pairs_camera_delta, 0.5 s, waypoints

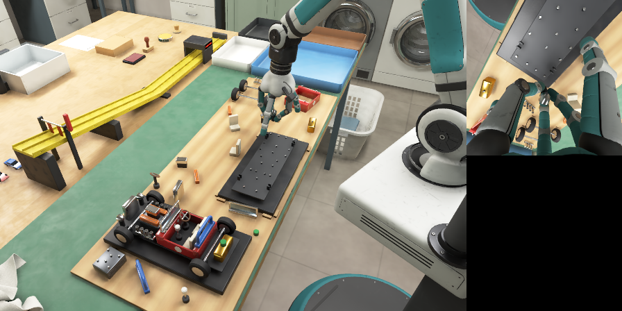R 123 -120 1099, -6 78 62, -76 -44 49, 6, tips 0 -12 146, 90 -30 145, 6 9 146, -6 9 146, -90 -30 145. Base. Camera 730, 0 -76 -65

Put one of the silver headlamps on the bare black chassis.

position x=-4 y=+27 z=+15 rotation rx=-1.3 ry=+11.8 rz=+10.3 grip=-6 thumb thumb_x=+0 thumb_y=+15 thumb_z=-9 index index_x=+0 index_y=+0 index_z=+0 middle middle_x=-9 middle_y=-12 middle_z=-9 ring ring_x=+8 ring_y=-12 ring_z=-9 little little_x=+0 little_y=+0 little_z=+0
